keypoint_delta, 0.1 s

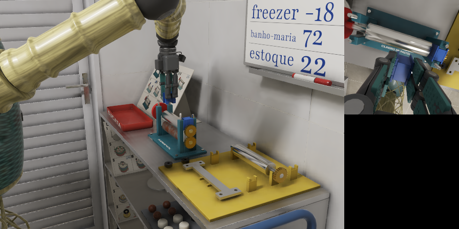R -17 315 1282, 1 100 0, 43 0 -90, 28. Base. Camera 546, -1 30 95, 100 2 0

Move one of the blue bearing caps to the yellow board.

R510499448504501489495500507 B500500500
